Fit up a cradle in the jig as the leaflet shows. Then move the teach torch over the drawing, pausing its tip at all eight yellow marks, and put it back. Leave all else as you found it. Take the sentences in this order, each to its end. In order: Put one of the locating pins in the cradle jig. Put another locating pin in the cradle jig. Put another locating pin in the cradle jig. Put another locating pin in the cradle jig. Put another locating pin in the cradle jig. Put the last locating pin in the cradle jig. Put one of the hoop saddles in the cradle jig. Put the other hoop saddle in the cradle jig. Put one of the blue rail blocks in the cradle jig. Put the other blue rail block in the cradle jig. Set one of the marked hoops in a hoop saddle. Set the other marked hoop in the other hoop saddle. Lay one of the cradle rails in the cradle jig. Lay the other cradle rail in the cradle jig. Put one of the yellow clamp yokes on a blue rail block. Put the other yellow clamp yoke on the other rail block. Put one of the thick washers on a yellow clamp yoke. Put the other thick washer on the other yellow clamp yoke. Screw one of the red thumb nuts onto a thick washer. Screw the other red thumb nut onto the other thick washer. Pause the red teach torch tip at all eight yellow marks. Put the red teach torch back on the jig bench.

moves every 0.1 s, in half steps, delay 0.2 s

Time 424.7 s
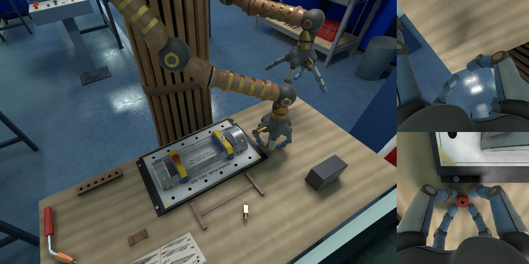C548 R571699405501600500529500596047t500467679i533500679m500534679r466500679e474590417 L606662469500600500430500429031t500526662i646500657m500475663r355500658e530582542

Rt500504500i494500500m500495500r504500500
Rt500504500i494500500m500495500r504500500
Rt500504500i494500500m500495500r504500500
Rt500504500i494500499m500494499r505500500
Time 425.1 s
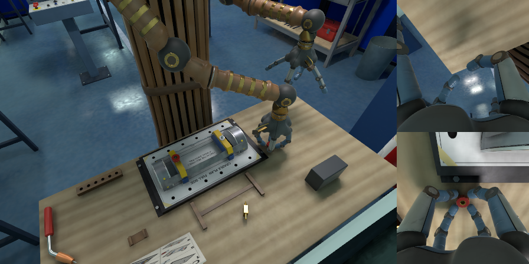C548 R571699405501600500529500596036t500472679i527500679m500528679r470500679e474590417 L606662469500600500430500429031t500526662i646500657m500475663r355500658e530582542

Rt500504500i494500499m500494499r505500500
Rt500503498i494500497m500495497r504500498
Rt500509495i485500492m500486492r513500493
Rt500515491i477500486m500477486r522500487
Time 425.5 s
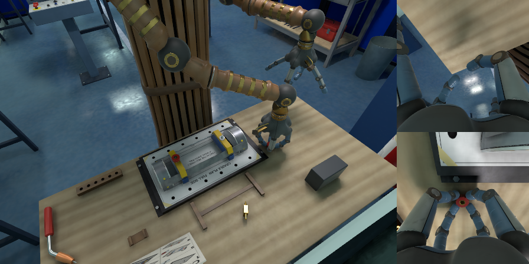C548 R571699405501600500529500596030t500475679i523500680m500525680r474500680e474590418 L606662469500600500430500429031t500526662i646500657m500475663r355500658e530582542

Rt500516491i476500485m501476486r524500486
hold
Ri477499486m501477487r523501487
hold
